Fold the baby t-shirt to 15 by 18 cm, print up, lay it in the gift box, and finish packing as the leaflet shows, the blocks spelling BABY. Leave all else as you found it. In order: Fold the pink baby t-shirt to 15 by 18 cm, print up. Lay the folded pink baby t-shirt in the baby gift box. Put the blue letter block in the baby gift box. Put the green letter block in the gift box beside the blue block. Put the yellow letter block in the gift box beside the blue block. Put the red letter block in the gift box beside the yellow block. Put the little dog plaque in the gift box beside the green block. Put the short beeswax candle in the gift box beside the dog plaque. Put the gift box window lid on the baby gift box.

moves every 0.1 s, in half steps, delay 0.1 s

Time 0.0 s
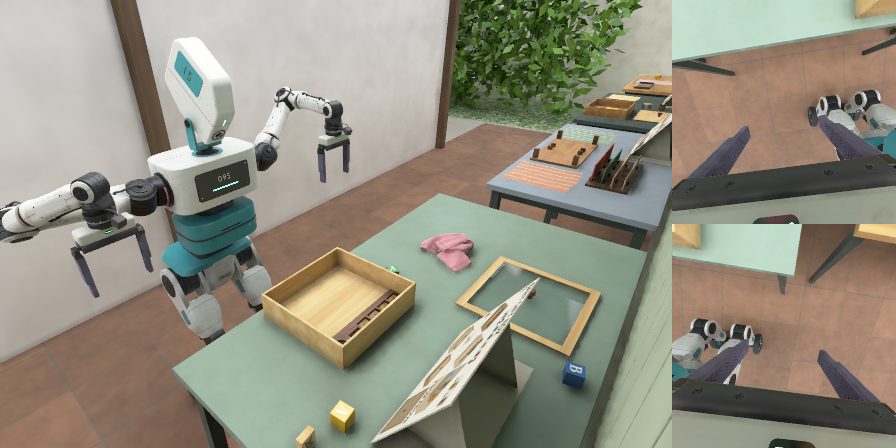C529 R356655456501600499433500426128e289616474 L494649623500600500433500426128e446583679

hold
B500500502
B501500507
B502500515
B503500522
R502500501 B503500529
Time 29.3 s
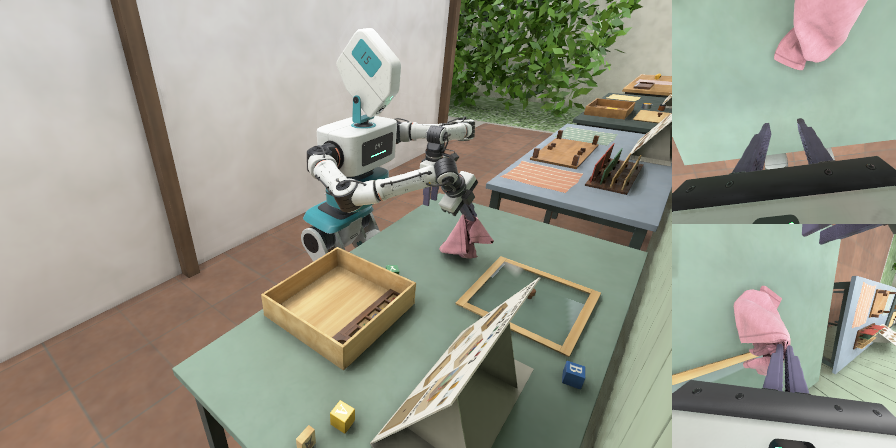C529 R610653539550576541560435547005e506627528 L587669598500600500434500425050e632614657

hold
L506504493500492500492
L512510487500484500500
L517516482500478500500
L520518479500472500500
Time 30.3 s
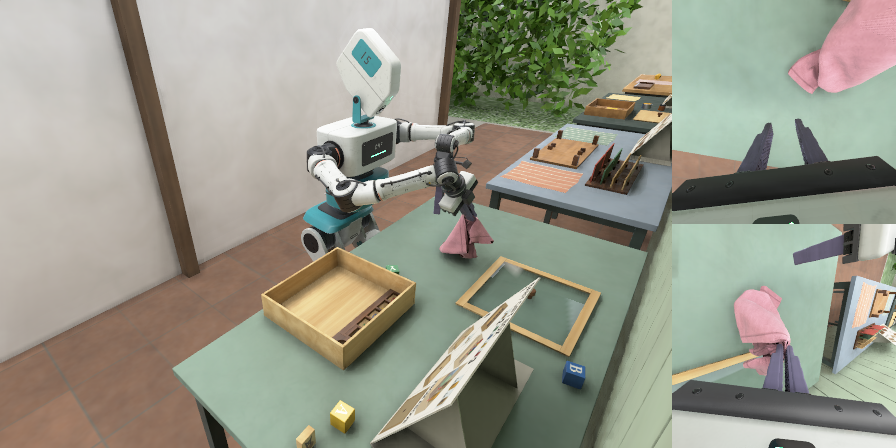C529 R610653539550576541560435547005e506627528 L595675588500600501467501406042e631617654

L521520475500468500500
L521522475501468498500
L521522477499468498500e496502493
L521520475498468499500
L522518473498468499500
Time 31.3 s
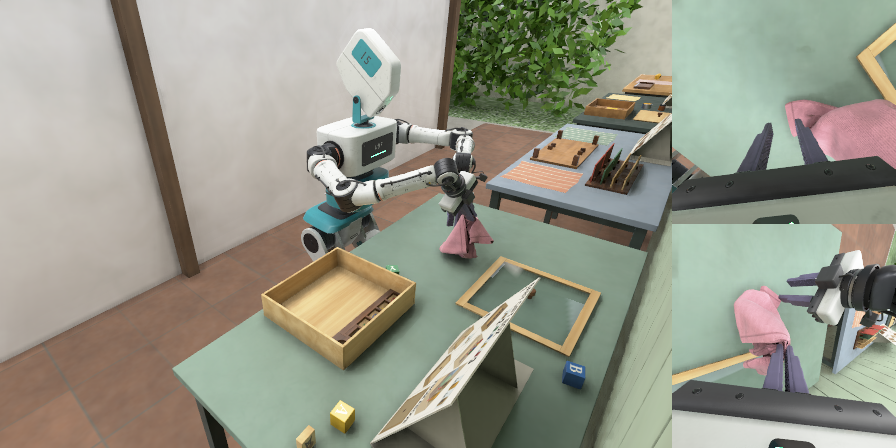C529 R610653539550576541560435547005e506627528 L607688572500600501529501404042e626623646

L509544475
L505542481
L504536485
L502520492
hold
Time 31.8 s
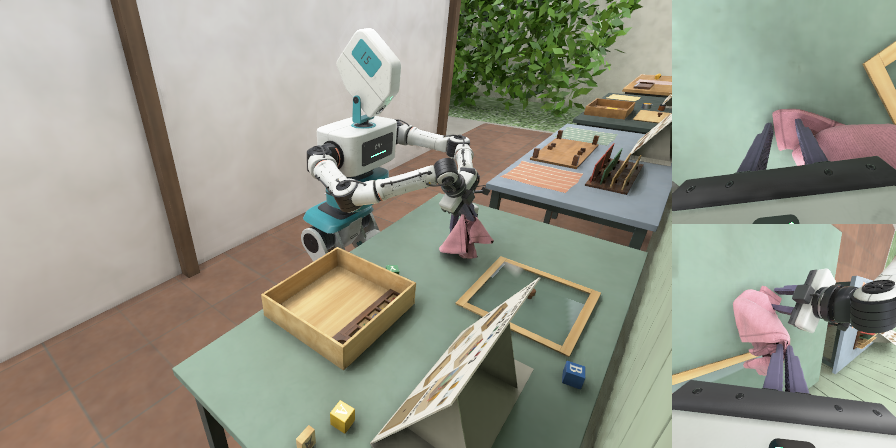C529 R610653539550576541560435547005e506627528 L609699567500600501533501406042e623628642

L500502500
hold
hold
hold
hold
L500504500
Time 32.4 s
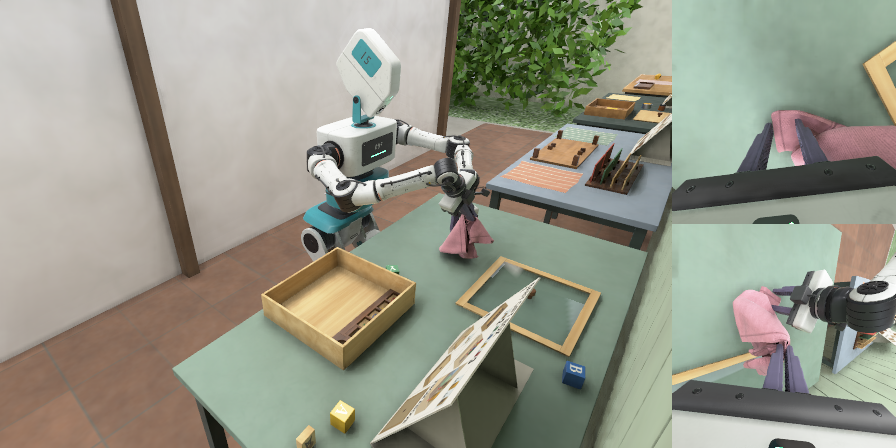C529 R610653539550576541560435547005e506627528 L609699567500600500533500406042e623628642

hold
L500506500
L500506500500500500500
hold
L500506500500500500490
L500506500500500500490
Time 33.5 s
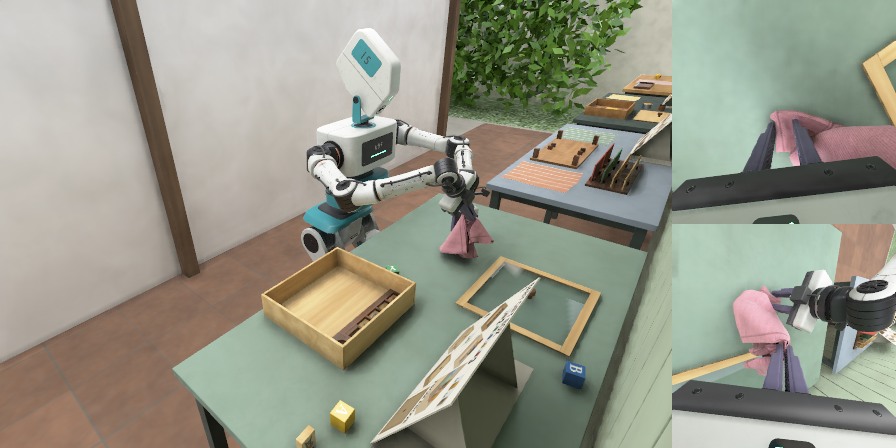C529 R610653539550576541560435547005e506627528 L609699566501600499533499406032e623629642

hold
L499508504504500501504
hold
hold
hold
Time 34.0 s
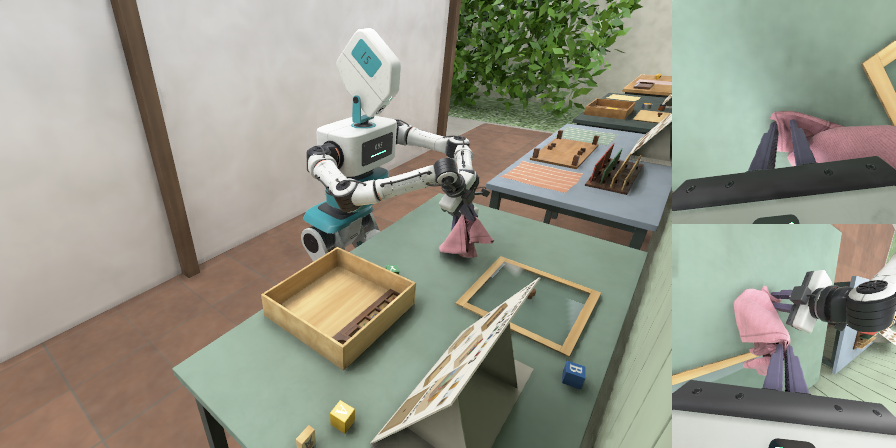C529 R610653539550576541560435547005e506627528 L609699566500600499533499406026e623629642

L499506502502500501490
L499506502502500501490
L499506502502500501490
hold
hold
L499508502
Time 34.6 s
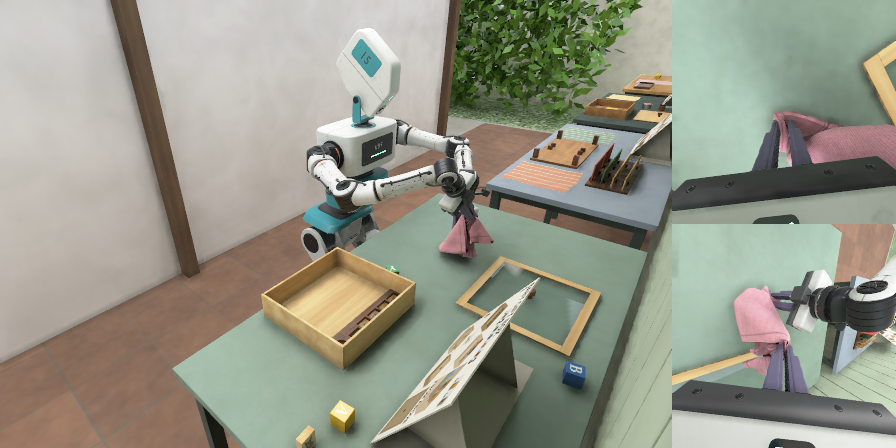C529 R610653539550576541560435547005e506627528 L609699566500600499534499406016e623629642

L499508502502500501492
L499508504502500501492
L499506504502500501492
L499506504502500501496
L499508504502500501497
hold
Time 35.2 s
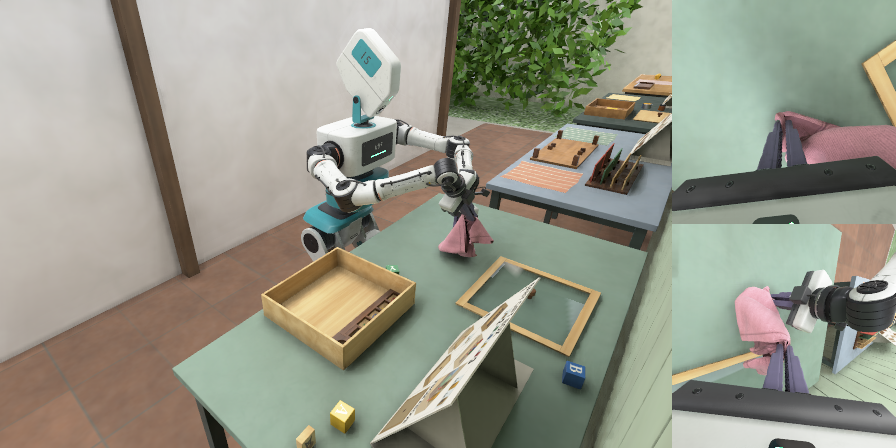C529 R610653539550576541560435547005e506627528 L609699566500600499534499406009e623629642

hold
hold
hold
L501506502
hold
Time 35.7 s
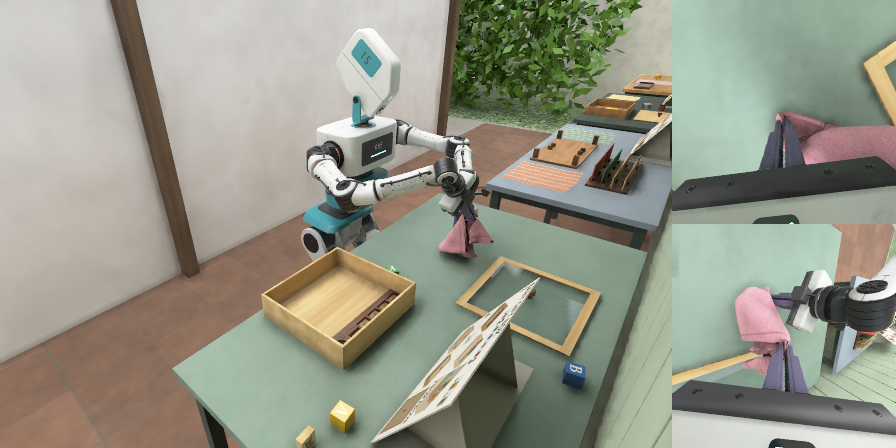C529 R610653539550576541560435547005e506627528 L609699566500600499534499406005e623629642

hold
L499508502502500499490
hold
hold
hold
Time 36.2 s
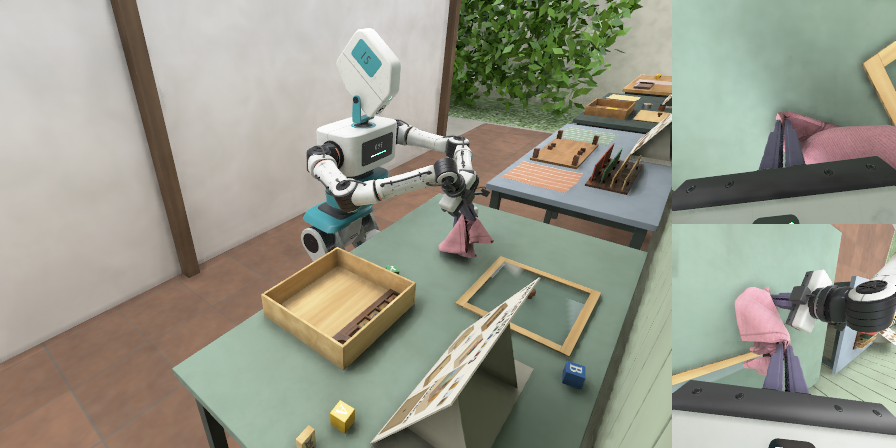C529 R610653539550576541560435547005e506627528 L609699566501600500534500406005e623629642

L499506504
hold
hold
hold
L499508502
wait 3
R498498501499504502500 L503494511500504500500
R493496504499512504500 L506478522500510500500
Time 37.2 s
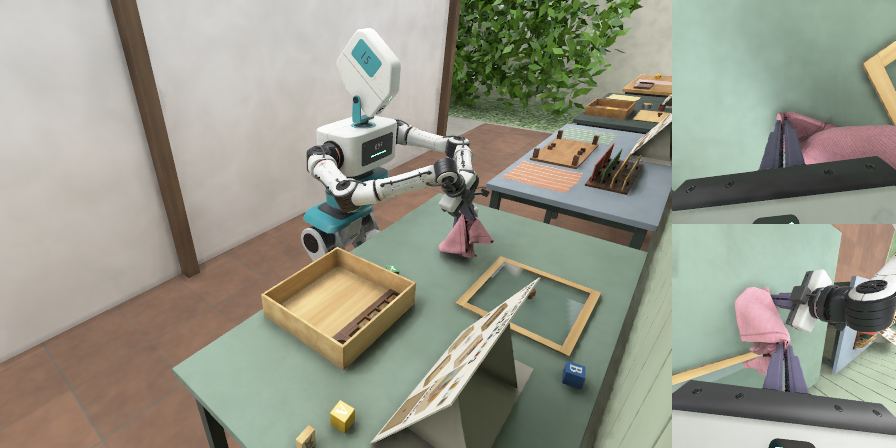C529 R610653539550576541560435547005e506627528 L609699566501600500533500406004e624628643

R487492509497518505500 L510458532501516502500
R482490514497522505500 L510444538501520502500
R482490512497526505500e468482489 L514438539500520500500
R482492512498526506500 L516440540502522501500
R484496512498524506500 L515450537502522501500
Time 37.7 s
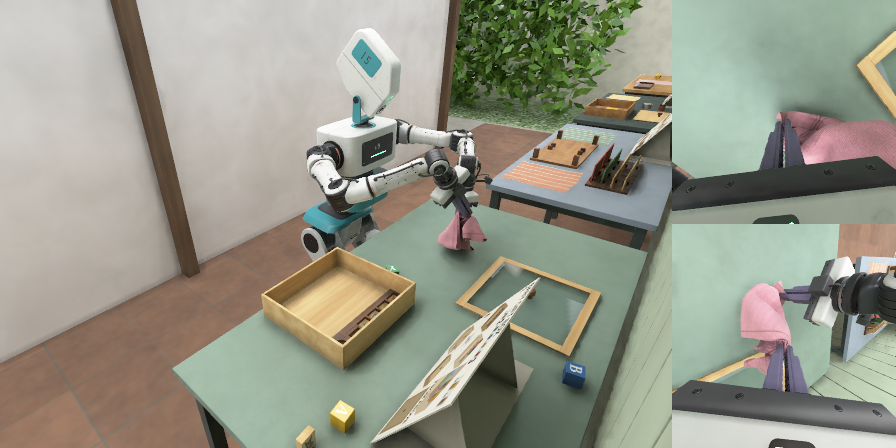C529 R606651541554580528572440535005e498624526 L612686576501600499517499401004e630622652

R484500512498526508500 L513462535502522501500
R483502516498528506500 L513472535502522501500e513480528
R484506521499530504500 L510480538502524501500
R484514521501532504500 L509486542500526500500
R484516521501532504500 L509492544500526500500
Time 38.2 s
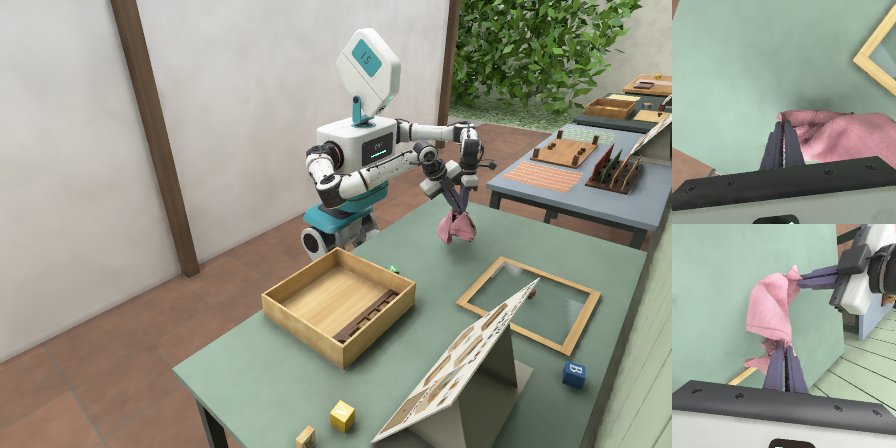C529 R602652545555582512581444515005e493622525 L616677587500600500494500400004e635618662

R484516521501532504500 L509496544502526501500
R484514521501532504500 L508498541502526501500
R484516521501532504500 L509498538500524500500
R484518521501532504500 L509496538500524500500
R484516523501532504500 L508496539501526502500
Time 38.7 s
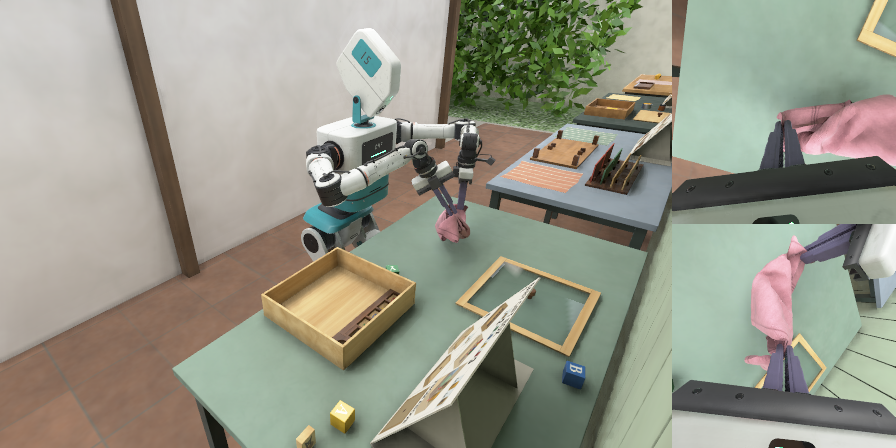C529 R598657551553584495584446488005e494620525 L618676599501600499470499405004e638619673

R482516522501532504500 L508498539502526501500
R481520524501532504500 L508500539500526500500
R479524525501532504500 L509500538500526500500
R479528523499532504500 L507506535502524501500
R481532524499530502500 L506512531502522501500
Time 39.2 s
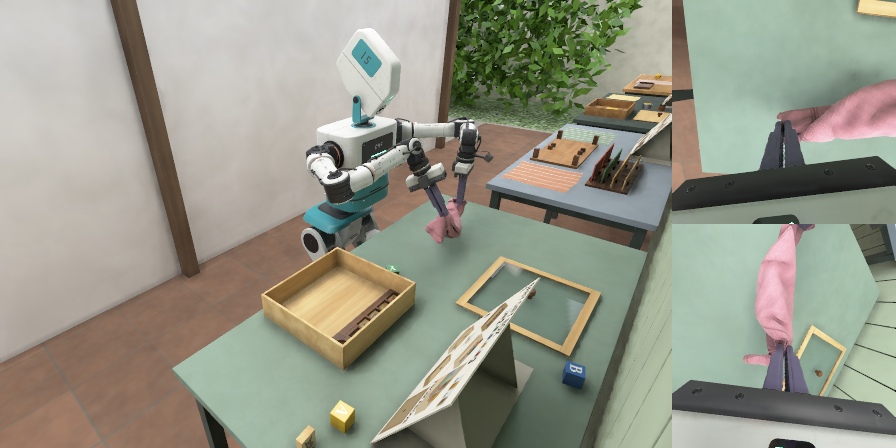C529 R593662556547586480578449463004e502619527 L620675610500600499447499415004e640620683

R483538524501524502500 L503520526502516501500
R486542523501516502500 L501526521500510500500
R486552523499514502500e519516505 L497534518500508500500e501508519
R484562527500514500500e521522506 L496540515500506500500
R484566529500512500500 L494542513500506500500
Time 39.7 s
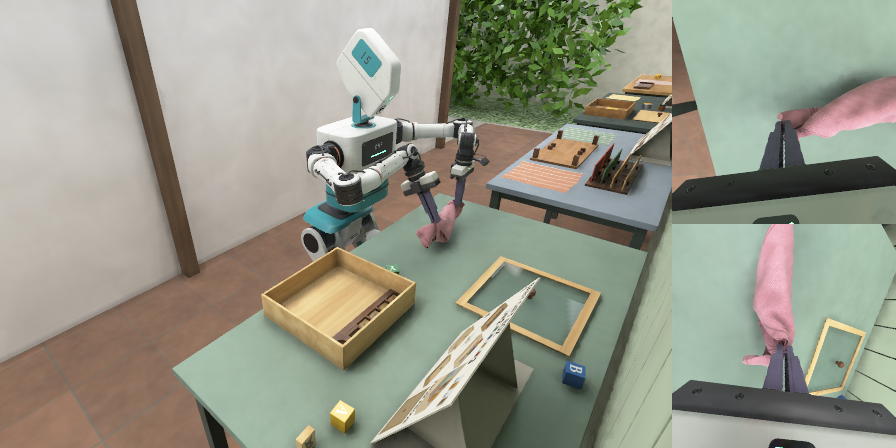C529 R588677564541587471569450448004e508624529 L620684617500600500437500422004e640623689

R484564529500512500500 L493540512500506500500
R486552523502510501500 L495532511500506500500
R490536516502506501500 L496524507
R494520507500504500500 L497512503500502500500
hold
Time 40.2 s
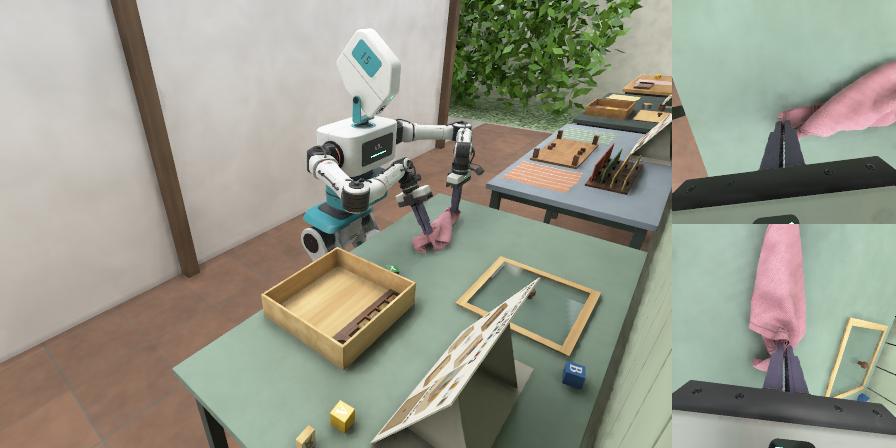C529 R585689569538587468565450443004e513631531 L619692619500600500434500425004e640627692

hold
hold
hold
R500500500500500500525
hold
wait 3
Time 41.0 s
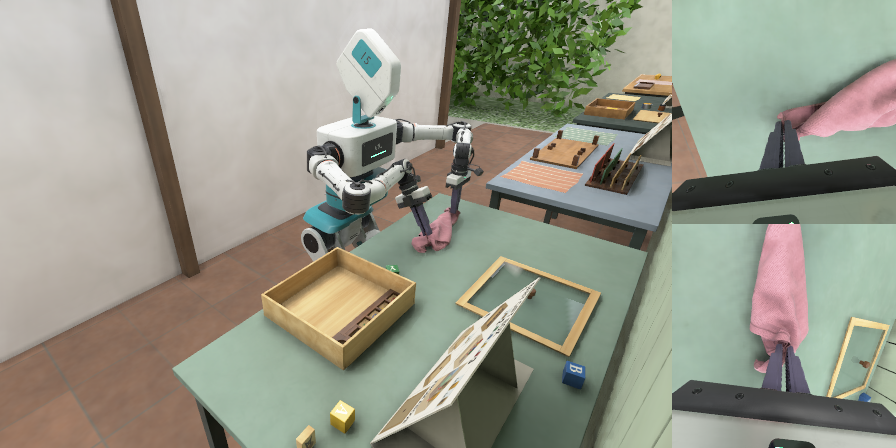C529 R585689569538587468565450443027e513631531 L619692619500600500434500425004e640627692

hold
R498494501501500502505
R491484504507500506500
R486476505511500511507
R485472502515502514500
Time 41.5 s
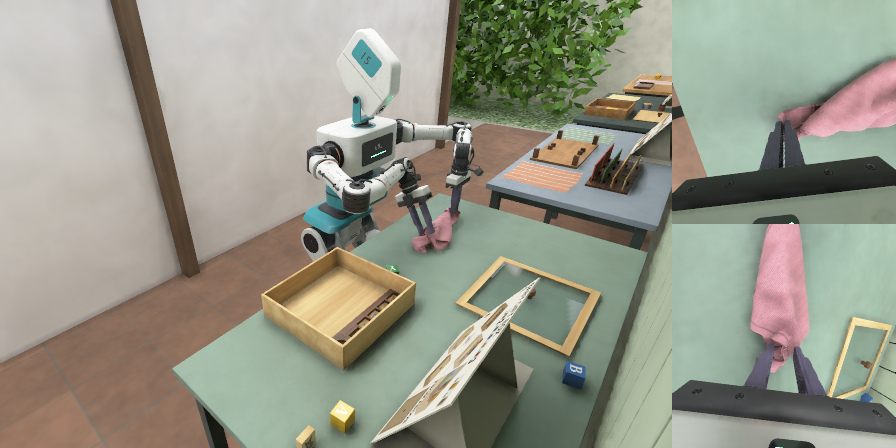C529 R583687569535589471566454441041e512629531 L619692619500600500434500425004e640627692

R484472500517506515500
R483476495517514515500
R484478490517518515500
R483476485517518515500
R482478483517520515500
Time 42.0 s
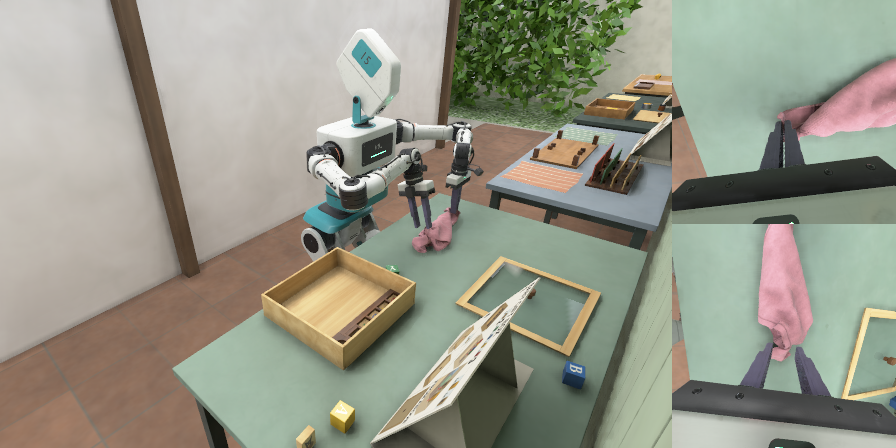C529 R579680568520597483564474428041e509625529 L619692619500600500434500425004e640627692

R484480483515520512500
R484482481515518512500e489484495
R486484482517518513500e487474494 Le501496498
R487488486515518512500e490476497
R490490491510514509500e494488498
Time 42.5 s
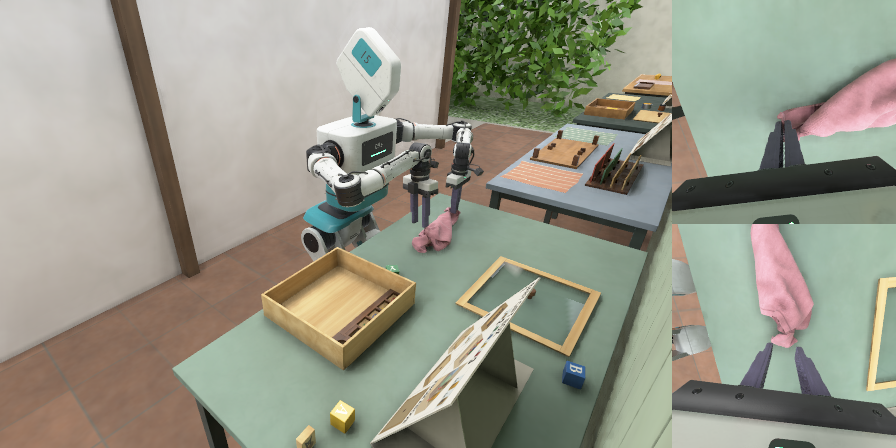C529 R574675563505600497552494415041e506621528 L619692619500600500434500425004e640626692

R493492494507508506500
hold
hold
hold
hold
R500502500500508500503
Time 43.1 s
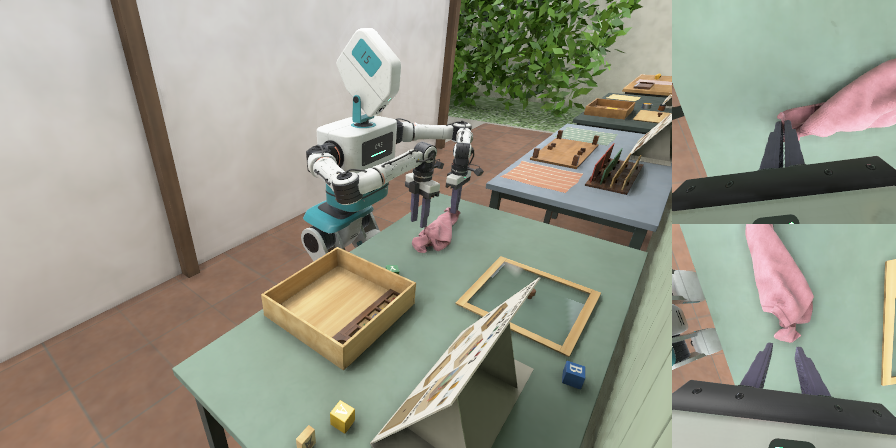C529 R572674562501600501548500412041e506621528 L619692619500600500434500425004e640626692

R501504498500516500500
R499508498500524500500
R499510496498530499497
R499510496498532499500
R499510498500532500500
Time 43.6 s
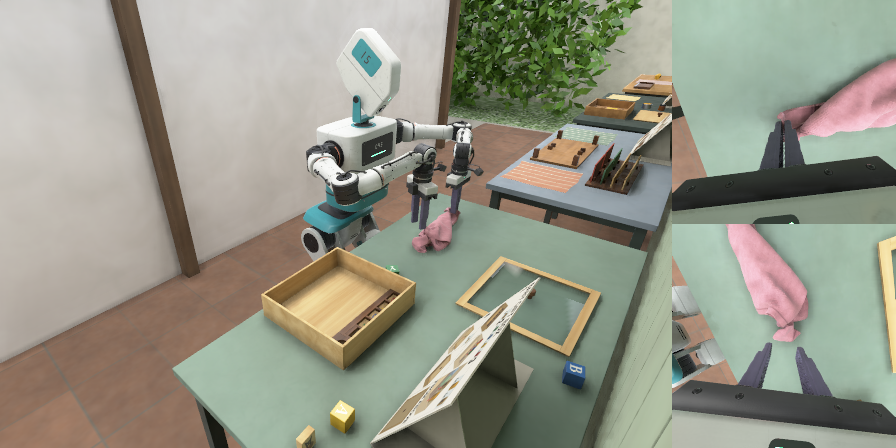C529 R572676561502600500528499404044e505621528 L619692619500600500434500425004e640626692

R497510497500534500500
R497510495500534500500
R497510495500532500500
R497510495500532500500
R497510495500532500500
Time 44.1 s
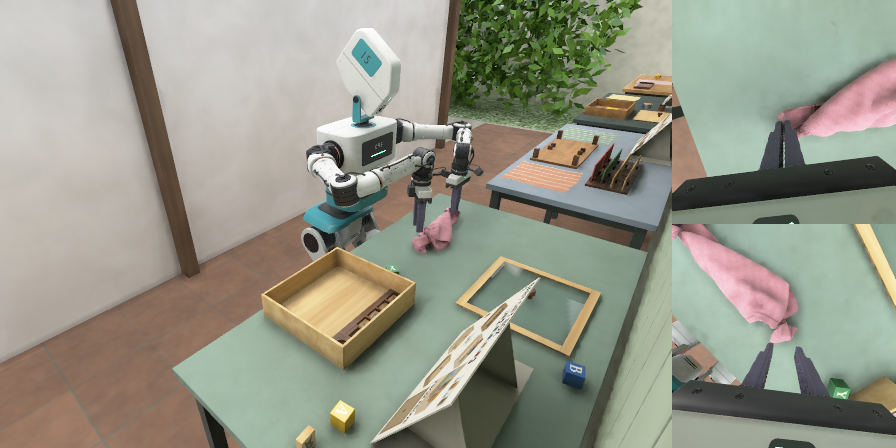C529 R571679559501600499496499400039e504623527 L619692619500600500434500425004e640626692

R499512496500534500500e494500498
R499514496500534500500e494496498
R499514496500532500500e495504497
R497516497500532500500e496508499
R499516498500532500500
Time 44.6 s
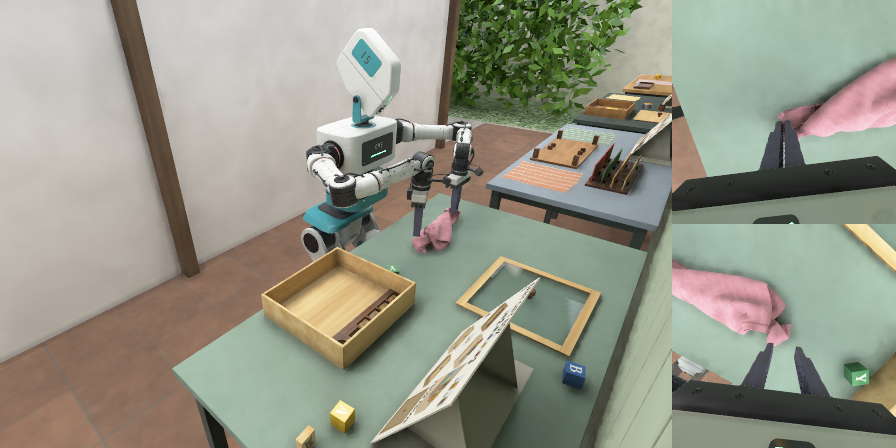C529 R570682558501600499465499406039e502624527 L619692619500600500434500425004e640626692

R499516496500532500500
R499516496500534500500
R501518496500534500500
R501518498500532500500
R502518501500532500500
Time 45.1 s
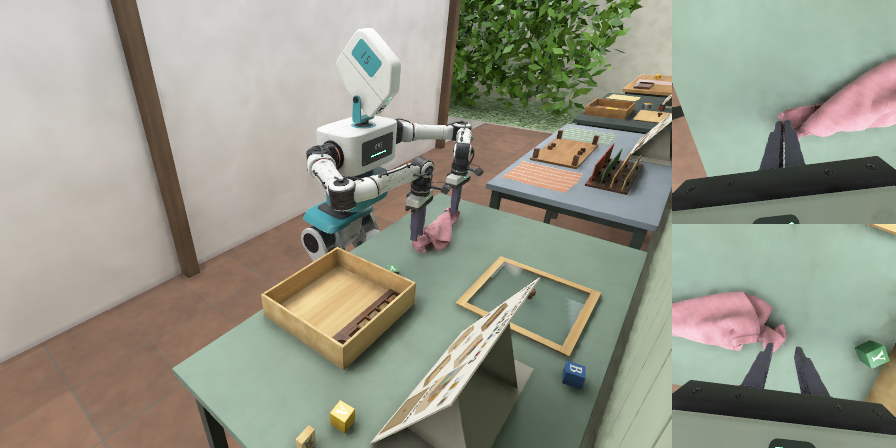C529 R569687557500600499437499423039e502626527 L619692619500600500434500425004e640626692

R502520501500532500500
R502520501500524500500
R500520500500516500500
R502528501501512498500
R504536501501512498500
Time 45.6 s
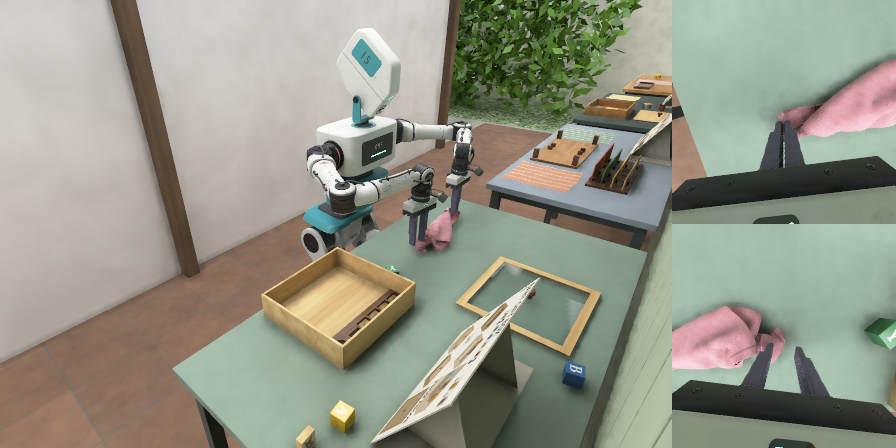C529 R569693557500600498420499440039e502630527 L619692619500600500434500425004e640626692

R503534503500510500500
R503528503498506499500
R501516502500504500500
hold
hold
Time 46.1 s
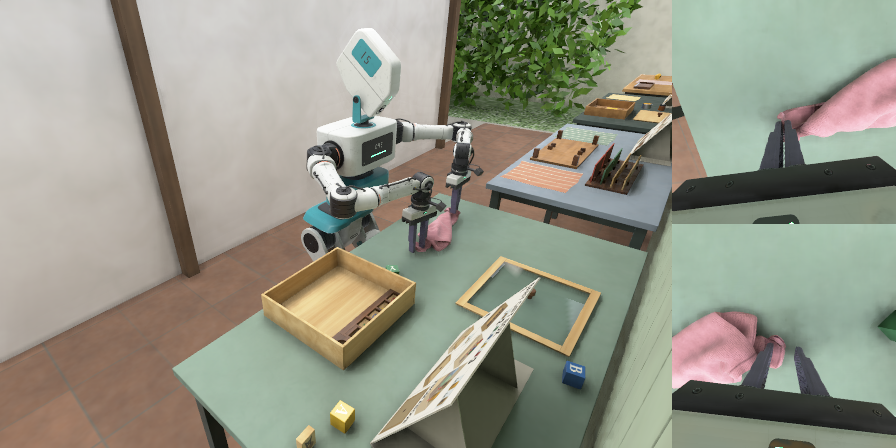C529 R570699558501600498416500445039e502632528 L619692619500600500434500425004e640626692

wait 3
R500504500
R500504500500498500493
hold
R500504500499500502500
hold
R498504499499500502492
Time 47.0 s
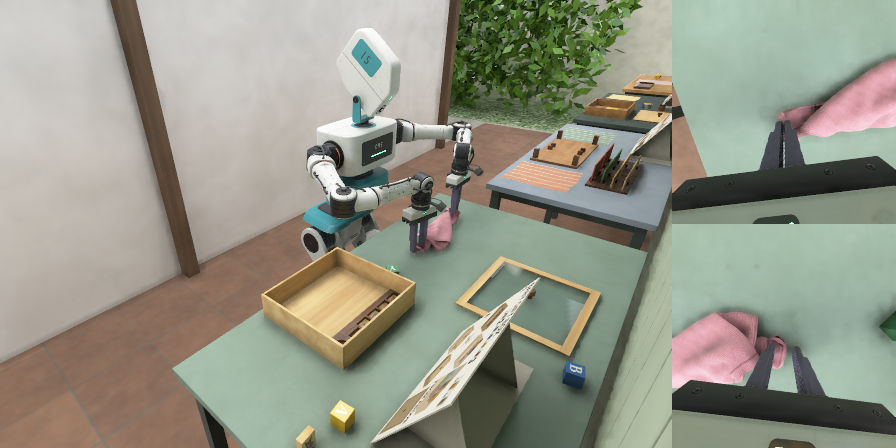C529 R570700558501600499416500445032e502633528 L619692619500600500434500425004e640626692

hold
R498506499499500502491
hold
hold
hold
R496506499499500502492
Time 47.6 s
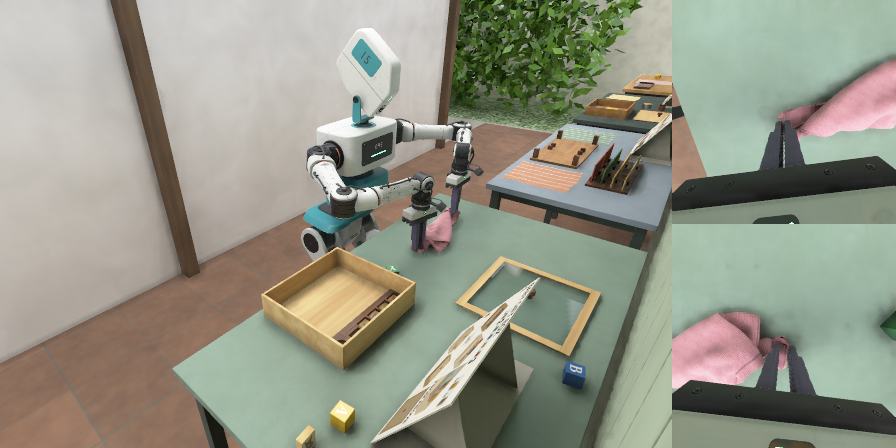C529 R570700558501600499416500445016e503633528 L619692619500600500434500425004e640626692

hold
R497506497499498502495
hold
hold
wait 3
R497490497501498498500 L502486499497500503500
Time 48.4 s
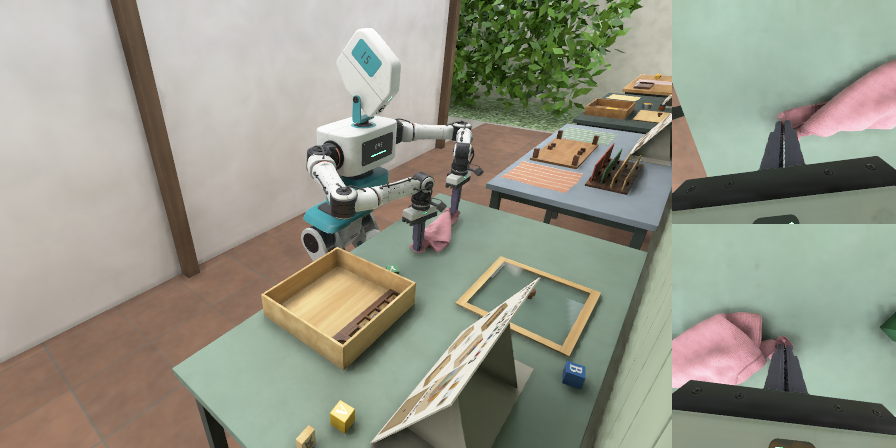C529 R570700558501600499417500445003e503633528 L619692619500600500434500425004e640626692

R497472497503494495500 L504470499493500504500
R497450497509490490500 L504456499490500508500
R499434496512490487500 L505444497487500511500
R499428496512488487500 L505438495486500513500
R499426498512488487500 L505438497486500513500
